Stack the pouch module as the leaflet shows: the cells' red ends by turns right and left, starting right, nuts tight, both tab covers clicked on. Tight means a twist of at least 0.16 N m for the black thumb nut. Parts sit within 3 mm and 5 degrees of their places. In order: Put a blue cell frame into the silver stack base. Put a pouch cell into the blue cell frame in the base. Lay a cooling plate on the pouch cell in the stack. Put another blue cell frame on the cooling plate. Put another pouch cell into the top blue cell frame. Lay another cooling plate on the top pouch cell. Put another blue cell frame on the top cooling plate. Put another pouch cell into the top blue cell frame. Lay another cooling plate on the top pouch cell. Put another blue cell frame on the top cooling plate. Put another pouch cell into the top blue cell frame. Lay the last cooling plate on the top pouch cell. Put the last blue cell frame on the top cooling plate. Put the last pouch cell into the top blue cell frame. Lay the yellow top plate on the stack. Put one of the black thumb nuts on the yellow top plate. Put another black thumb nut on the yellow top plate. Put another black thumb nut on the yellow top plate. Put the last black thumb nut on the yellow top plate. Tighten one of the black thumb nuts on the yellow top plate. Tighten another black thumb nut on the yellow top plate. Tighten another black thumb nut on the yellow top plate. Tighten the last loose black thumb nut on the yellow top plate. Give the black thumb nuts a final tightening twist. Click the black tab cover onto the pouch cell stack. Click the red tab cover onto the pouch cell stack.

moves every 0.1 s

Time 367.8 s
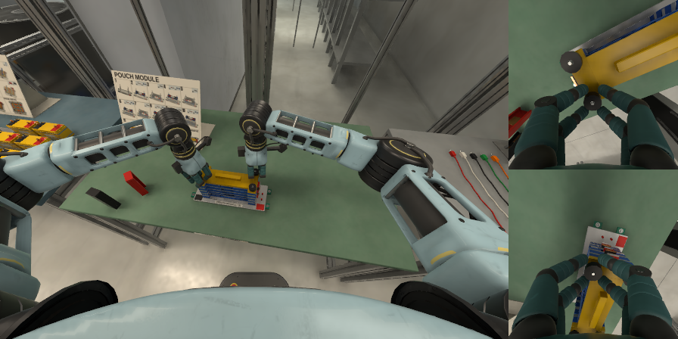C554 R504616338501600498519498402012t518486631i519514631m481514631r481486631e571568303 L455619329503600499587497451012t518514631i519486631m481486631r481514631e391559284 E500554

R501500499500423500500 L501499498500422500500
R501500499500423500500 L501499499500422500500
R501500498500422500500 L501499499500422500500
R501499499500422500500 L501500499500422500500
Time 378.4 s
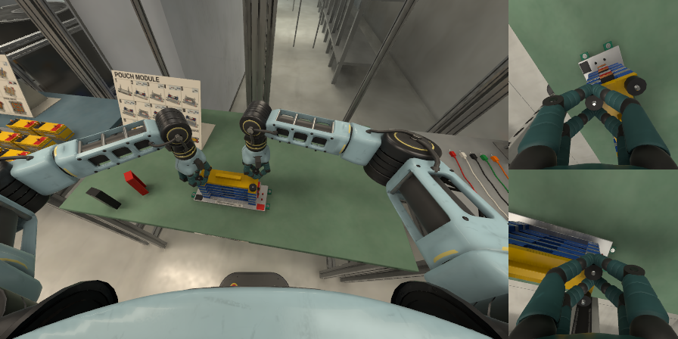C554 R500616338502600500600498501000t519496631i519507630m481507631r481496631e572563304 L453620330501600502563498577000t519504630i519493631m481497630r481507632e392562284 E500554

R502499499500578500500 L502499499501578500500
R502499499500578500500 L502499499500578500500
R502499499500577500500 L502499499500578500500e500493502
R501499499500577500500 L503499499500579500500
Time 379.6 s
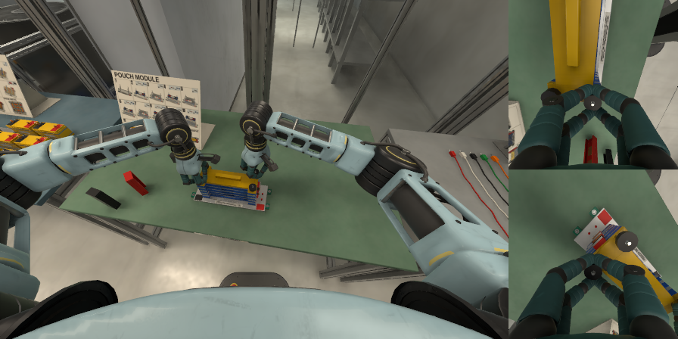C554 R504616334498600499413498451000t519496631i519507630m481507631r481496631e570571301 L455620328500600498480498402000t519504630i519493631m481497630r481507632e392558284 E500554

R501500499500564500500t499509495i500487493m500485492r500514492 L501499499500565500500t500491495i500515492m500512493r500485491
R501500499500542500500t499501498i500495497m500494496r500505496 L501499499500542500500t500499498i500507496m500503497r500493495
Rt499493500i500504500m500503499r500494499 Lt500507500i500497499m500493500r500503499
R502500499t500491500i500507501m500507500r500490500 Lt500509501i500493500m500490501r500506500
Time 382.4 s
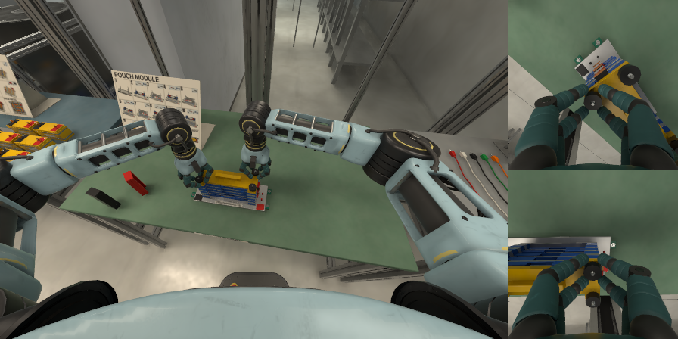C554 R500616339503600500600497494011t519486631i519514631m481514631r481486631e571563304 L453620330501600502569498573012t519514631i519486631m481486631r481514631e392562284 E500554

R501499499500422501500 L500499499500421500500
R501499499500423500500 L501499499500421501500
R501499499500423500500 L501499499500422501500
R501499499500423500500 L501499499500422500500
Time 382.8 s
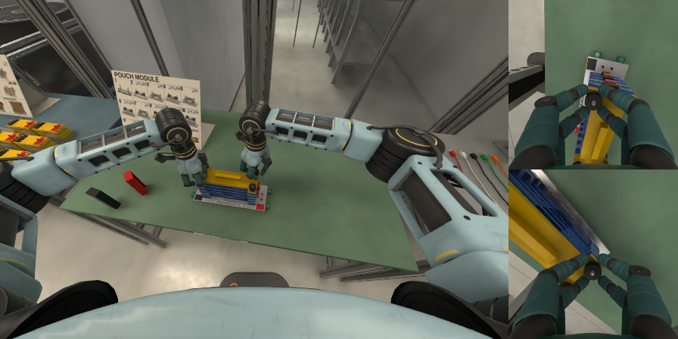C554 R499616336502600502569498572011t519486631i519514631m481514631r481486631e571561304 L452620329499600502487498599012t519514631i519486631m481486631r481514631e392562284 E500554

R501499498500422501500 L501500499500422500500
R501499498500422500500 L501500498500421500500
R501499498500422500500 L501500498500422500500
R501499499500423500500t500505500i500495500m500496500r500504500 L501500499500422500500t500495500i500504500m500505500r500495500
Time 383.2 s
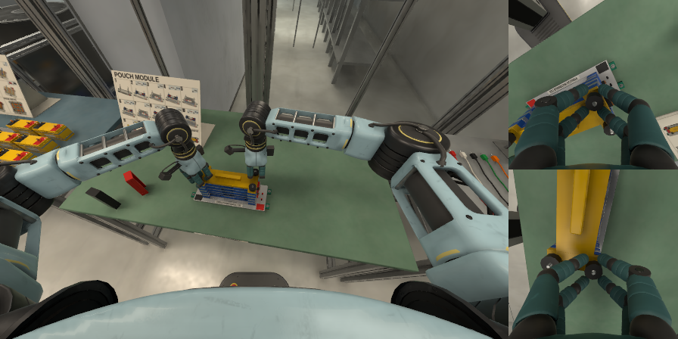C554 R499616334500600502488498599011t519486631i519513631m481514631r481486631e571559305 L453620327498600501415498553012t519514631i519486631m481486631r481514631e392564283 E500554

R500500499500423500500 L501499499500422500500
R500499499500427500500t500505500i500495500m500496500r500504500 L501499499500425500500t500495500i500504500m500505500r500495500e502503501
R500499499500447500500t500505500i500495500m500496500r500504500 L501499499500446500500t500495500i500504500m500505500r500495500
R501499499500470500500t500505500i500495500m500496500r500504500 L500499499500470500500t500495500i500504500m500505500r500501500
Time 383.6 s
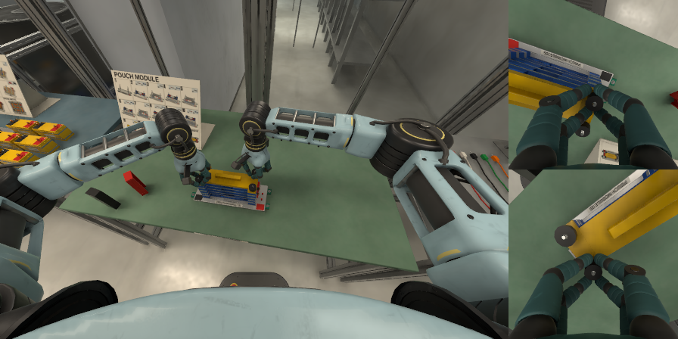C554 R501616333498600501424498565000t519493631i519508631m481509631r481491631e572557305 L454620327498600499402498480000t519507631i519491631m481492631r481508631e392566283 E500554

Ri500500499m500496500r500504500 Li500504500r500501500
Ri500501499m500496500r500505500 Li500505500
Rt500504498i500493497m500496498r500504498 Lt500497498i500504498m500505497r500494498
Rt500507497i500487496m500491496r500508496 Lt500493497i500509496m500510495r500489496
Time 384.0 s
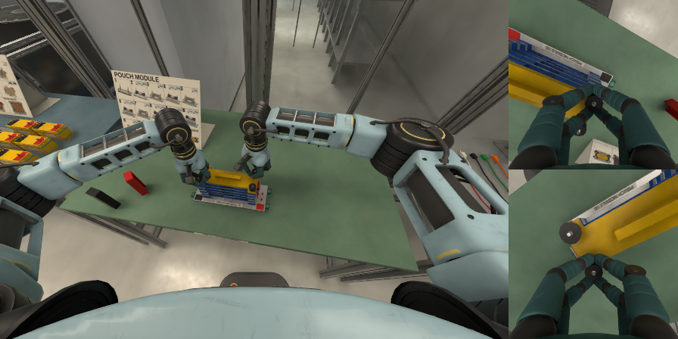C554 R501616333498600501420498561000t519495631i519508631m481507631r481494631e572557305 L454620327498600499403498475000t519505631i519493631m481495631r481508631e392566283 E500554

R501499499500513500500t500506497i500489496m500493496r500506496 L501499499500513500500t500490495i500514492m500515492r500484493
R501499499500536500500t500507497i500489496m500492496r500507497 L501499498500537500500t500493497i500510495m500511495r500489495
R501499499500558500500t500508496i500487494m500490495r500509496 L501499498500558500500t500495498i500508497m500509497r500491497
R501499499500571500500t500509495i500486493m500488494r500511495 L501499498500571500500t500494498i500509496m500510496r500490496
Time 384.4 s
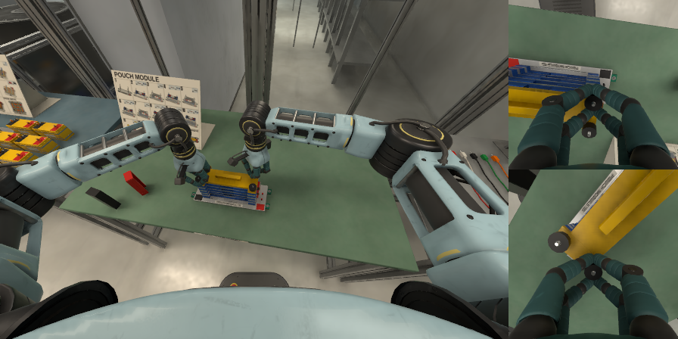C554 R500616333499600501451498587000t519495631i519506631m481507630r481495630e572558305 L453620327498600500401498516000t519505631i519493631m481496631r481507631e392565283 E500554

R501499499500576500500t499511495i500484493m500487494r500512494 L501499498500576500500t500492496i500511494m500512494r500488494
R501499499501577500500t499512494i500483491m500485492r500513493 L501499498500578500500t500491496i500513494m500513493r500486493
R502500499501577500500i500482491m500484492r500514492 L501499498500579500500t500490495i500515493m500515492r500484492
R502500498501577500500t500512494i500483491 L502499498501579500500t500490495i500516492m500516491r500483491e501493503
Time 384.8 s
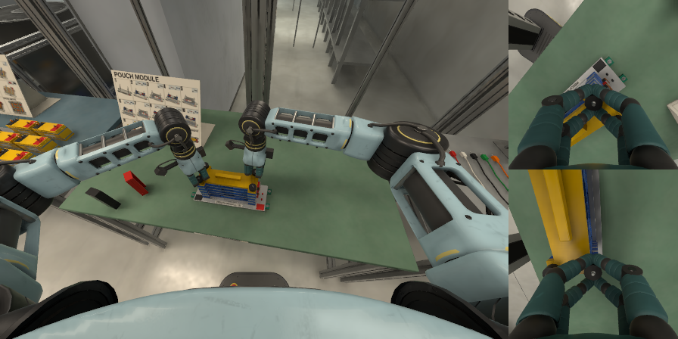C554 R499616335501600502535498594000t519495631i519505631m481506630r481495630e571559304 L452620328499600501449498586000t519504631i519493631m481496631r481507631e392564283 E500554

R502499498500578500500e500510498 L502499498501578500500
R502499498500578500500r500514493 L502499498501578500500
R502499499500578500500 L502499498500578500500
R502499498501578500500 L501499499500579500500
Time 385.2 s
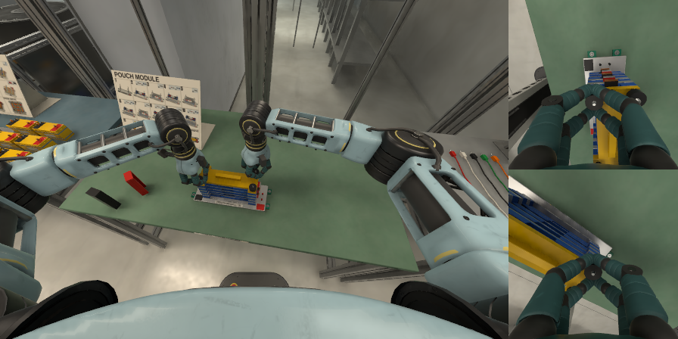C554 R499616338502600501594498533000t519495631i519505631m481506630r481495630e571562304 L453620329501600502534498594000t519504630i519493631m481496631r481507631e392562283 E500554

R502499498501578500500 L501499499500579500500
R502499498501577500500 L502499499501579500500
R502499498500577500500 L502499499501578500500
R501499498500577500500 L502499499501578500500
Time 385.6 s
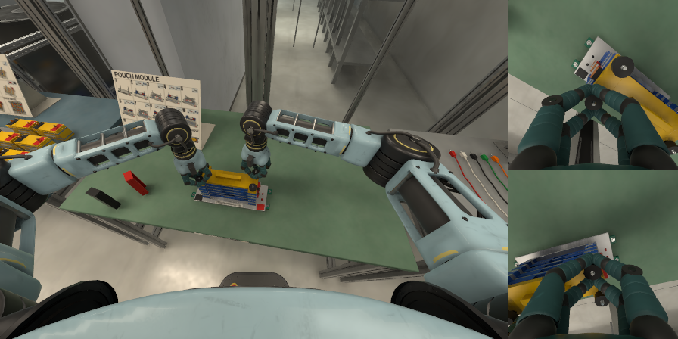C554 R502616339502600499586498449000t519495631i519505631m481506630r481495630e572564303 L454620330502600501594498533000t519504630i519493631m481496631r481507631e392561284 E500554

R501499498500578500500 L502499498500578500500e500493502
R501500499500578500500 L502499498500579500500
R501500499500578500500 L502499498500579500500
R502500499500578500500 L502498498500579500500
